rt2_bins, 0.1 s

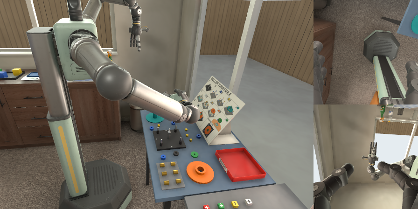R 462 -291 299, 7 100 -4, -99 6 -15, 38, tips 0 -28 145, 23 103 129, 0 27 146, -23 103 129. L 421 268 415, 0 0 -100, 0 -100 0, 126, tips 0 76 145, 23 -74 147, 0 -74 147, -23 -74 147. Base. Camera 91 -1064 696, 31 82 -48, 94 -34 4

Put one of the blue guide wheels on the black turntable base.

0 131 128 116 117 134 122 178 128 128 128 128 128 128 128 128 128 128 128 128 128 128 128 128 128 128 0 128 128 128 128 128 128 128 128 128 128 128 128 128 128 128
